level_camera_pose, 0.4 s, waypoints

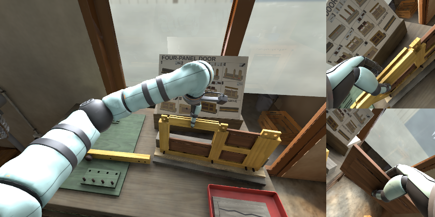R 569 251 213, 0 100 0, 25 0 97, 9, tips 13 26 105, 20 48 106, 6 48 105. L 101 364 373, -8 96 -28, -22 -29 -93, 17, tips 14 -21 105, 20 -51 105, 6 -51 105. Base. Head 14 36. Camera 1459, -1 63 78, 100 2 0
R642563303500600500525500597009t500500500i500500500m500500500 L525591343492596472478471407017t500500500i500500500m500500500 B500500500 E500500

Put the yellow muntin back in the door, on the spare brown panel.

R642563303500600500525500597000t502515495i498491497m499494497 L526594345492595470478469408002t501486497i499506498m499507497
